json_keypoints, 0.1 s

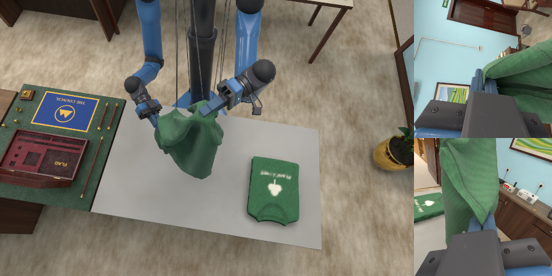R 603 -72 485, 73 66 -17, 66 -61 43, 7. L 655 107 766, 68 -72 -13, -12 7 -99, 7. Base. Camera 997 134 1396, -39 -1 -92, -13 99 4
{"right": {"points": [515.3, -151.5, 506.2, 594.1, -64.0, 479.5, 611.9, -80.5, 491.2]}, "left": {"points": [572.8, 193.0, 781.7, 653.2, 107.8, 752.5, 656.4, 105.8, 779.2]}, "base": [0.0, 0.0, 0.000]}

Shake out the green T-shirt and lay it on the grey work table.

{"right": {"points": [520.7, -139.2, 493.1, 594.2, -46.8, 468.7, 611.1, -61.2, 476.8]}, "left": {"points": [581.3, 193.5, 786.0, 656.2, 102.9, 758.6, 658.9, 101.1, 784.2]}, "base": [0.0, 0.2, 0.000]}
